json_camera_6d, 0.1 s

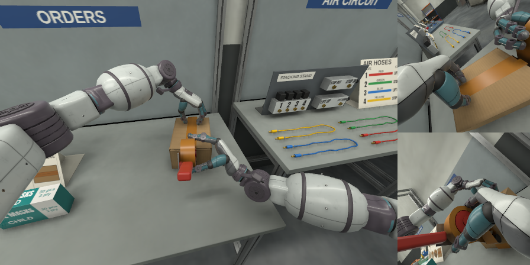R -21 70 559, -100 1 -2, -2 -87 49, 107, tips 21 -10 153, 29 120 156, 5 114 155. L -33 -58 762, -1 79 61, -100 -2 1, 42, tips 21 -27 153, 30 -89 154, 6 -89 154. Base. Head 0 38. Camera 567, 0 -79 -61
{"right": {"position": [-0.021, 0.070, 0.559], "rotation": [0.014, -0.494, -0.869, -0.022, -0.869, 0.494], "gripper": 0.107, "thumb": [0.021, -0.010, 0.153], "index": [0.029, 0.120, 0.156], "middle": [0.005, 0.114, 0.155]}, "left": {"position": [-0.033, -0.058, 0.762], "rotation": [-0.016, 0.613, -0.790, -1.000, -0.015, 0.008], "gripper": 0.042, "thumb": [0.021, -0.027, 0.153], "index": [0.030, -0.089, 0.154], "middle": [0.006, -0.089, 0.154]}, "base": [0.000, 0.000, 0.000], "head": [-0.002, 0.663]}

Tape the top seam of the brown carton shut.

{"right": {"position": [-0.021, 0.066, 0.564], "rotation": [0.015, -0.496, -0.868, -0.021, -0.868, 0.496], "gripper": 0.091, "thumb": [0.024, 0.022, 0.158], "index": [0.029, 0.111, 0.158], "middle": [0.007, 0.104, 0.155]}, "left": {"position": [-0.034, -0.049, 0.769], "rotation": [-0.016, 0.614, -0.789, -1.000, -0.026, -0.001], "gripper": 0.045, "thumb": [0.021, -0.027, 0.153], "index": [0.030, -0.094, 0.155], "middle": [0.006, -0.089, 0.154]}, "base": [0.000, 0.000, 0.000], "head": [0.000, 0.663]}
